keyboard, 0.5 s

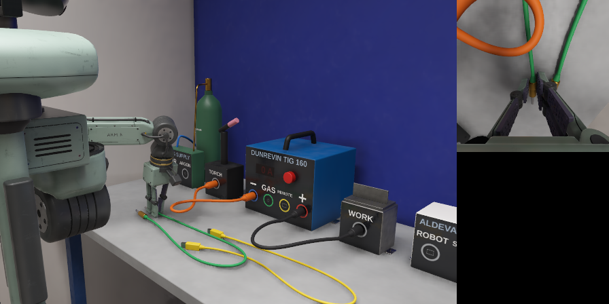R -212 428 1128, -15 98 15, -71 0 -70, 15. Base. Camera 450, 0 22 98, 100 0 0

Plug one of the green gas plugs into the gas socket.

> d1 r35 s2 e1 x15
